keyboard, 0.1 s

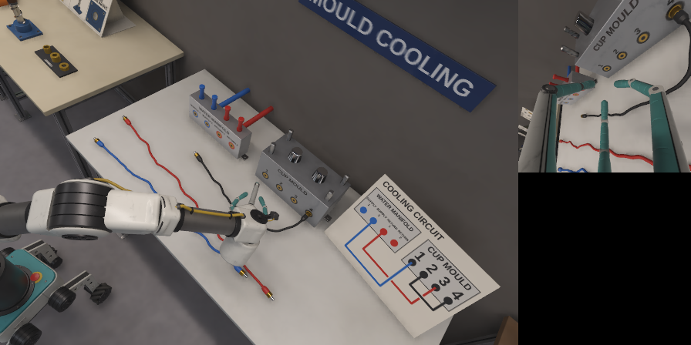R 145 905 556, 21 50 84, -11 87 -49, 44, tips 0 -28 200, 24 14 200, -25 14 199. Base. Camera 1030, 14 81 57, 98 -18 0

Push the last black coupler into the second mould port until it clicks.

> a13 f1 w11 q3 x1
